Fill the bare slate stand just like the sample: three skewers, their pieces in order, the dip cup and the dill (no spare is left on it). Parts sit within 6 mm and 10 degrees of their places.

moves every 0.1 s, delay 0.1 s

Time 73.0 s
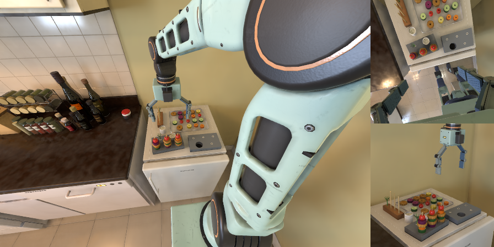C546 R485602349500600499599500513138e528507277

hold
B502503500
B506510500
B512518501
B516524501
B518527501
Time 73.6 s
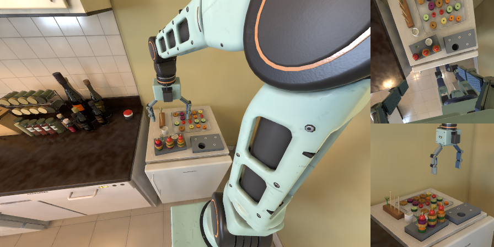C546 R485602349500600500599500513138e530507276

B516525501
B512518501
B506509500
hold
hold
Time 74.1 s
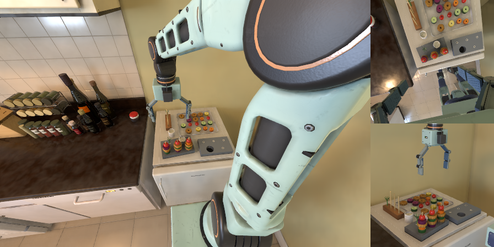C546 R485602349500600499599500513138e528507277

hold
hold
hold
R499497505
R497496511
R494502522
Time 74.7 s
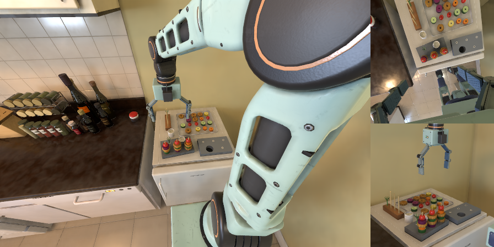C546 R485601351500600499599500513138e528507279

R491510533
R489518541
R488522544500500500460
R488525544501500500460
R488526543501500501460
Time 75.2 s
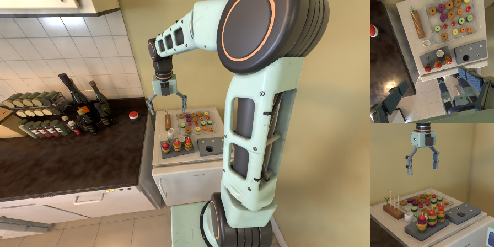C546 R479611373501600498599499513129e525516303

R488527542501500501460
R489529543502500500460
R489531542502500500460
R489531540501500501460
R490531537501500501460
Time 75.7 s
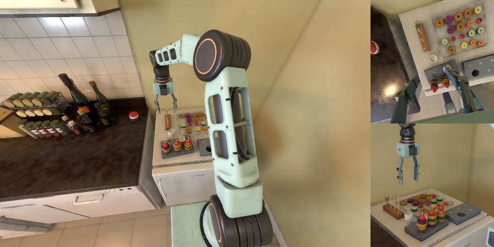C546 R473625393501600498599500512066e518534325

R491532534502500500463
R492529526
R494524518
R498517511
R499511505
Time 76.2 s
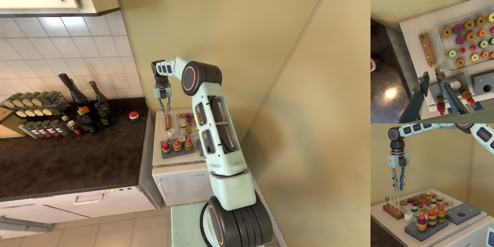C546 R469641408500600499599500512022e512549335

R499505501
hold
hold
hold
R500503500
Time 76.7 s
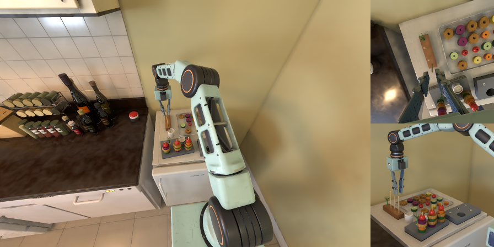C546 R469642408500600500599500512022e512549335

R500506500500500501500
R500511500
R500515500
R500518500
R500517500
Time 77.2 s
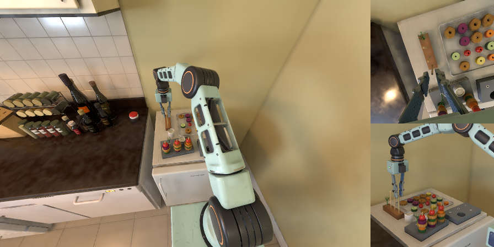C546 R469649408499600500599501512022e513552336

R500513500
R500508499
R500503500
hold
R500500500500501500478
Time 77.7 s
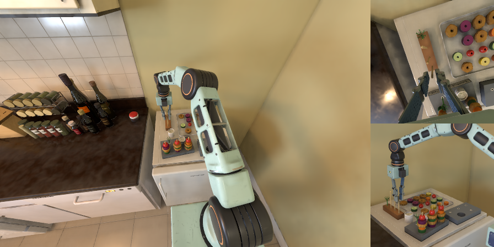C546 R469653408499600500599501512022e512553337

hold
R500500500500500500500
hold
hold
hold
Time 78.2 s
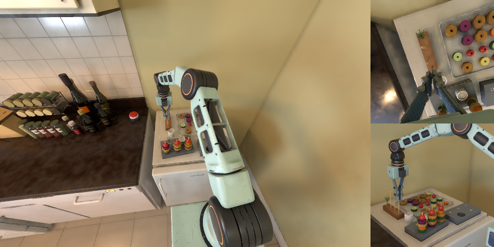C546 R469653408499600500599501512005e512553337

hold
hold
R500493500
R500485500
R501478499e505493498
R504475497
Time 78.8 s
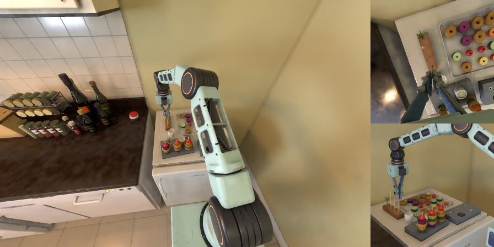C546 R469649408499600500599501512004e513551336

R514476492
R524480486
R534483480
R540485477
R543488476
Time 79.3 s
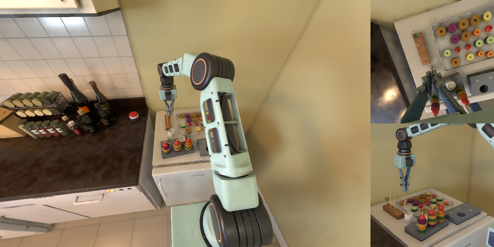C546 R483636400499600501599501512004e524535327

R543491475
R543494475
R544495475
R544497475
R543500475
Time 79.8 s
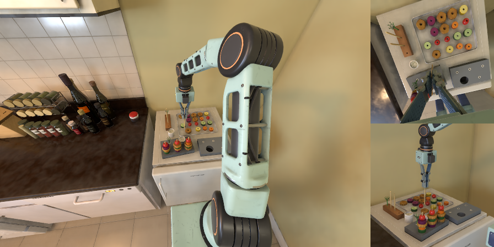C546 R505633387499600501599501512004e536522313

R542504475499500499500
R540508477
R534512481
R526515485
R517516491
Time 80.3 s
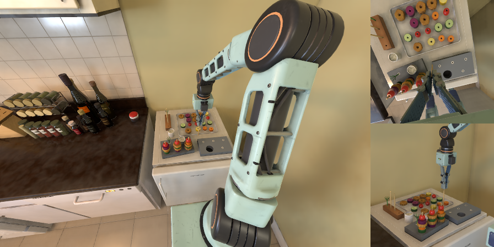C546 R526637375499600500599501512004e543517304

R510514495
R504510497
R501507499
R500505500
R500503500
